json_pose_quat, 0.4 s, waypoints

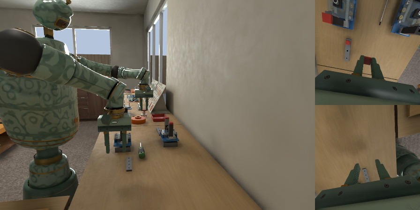R 377 -308 927, 0 0 -100, -100 -4 0, 45. L 497 206 959, 1 0 -100, -100 -5 -1, 21. Base. Camera 455 -958 1216, 11 97 -20, 99 -11 1
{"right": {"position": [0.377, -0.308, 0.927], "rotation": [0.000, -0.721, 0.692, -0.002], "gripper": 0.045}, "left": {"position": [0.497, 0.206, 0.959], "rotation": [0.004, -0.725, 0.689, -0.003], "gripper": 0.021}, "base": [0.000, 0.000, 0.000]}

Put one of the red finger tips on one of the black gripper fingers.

{"left": {"position": [0.411, 0.124, 0.968], "rotation": [-0.001, -0.725, 0.689, 0.001], "gripper": 0.010}}
